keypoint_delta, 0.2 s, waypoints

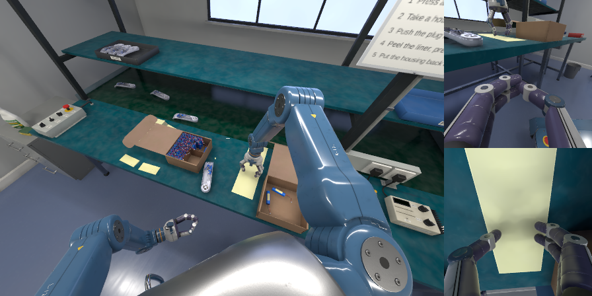R 162 775 466, -1 100 -9, 92 -3 -39, 54, tips 0 -37 145, 12 35 146, -12 35 146. L -124 840 226, 89 17 42, 43 0 -90, 0, tips 0 5 144, 12 -2 146, -12 -2 146. Camera 1551, 1 77 63, 100 -1 0

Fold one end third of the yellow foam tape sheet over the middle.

R499511500497500501505499499t500500500 L500500500t500481489i500515492m500515492
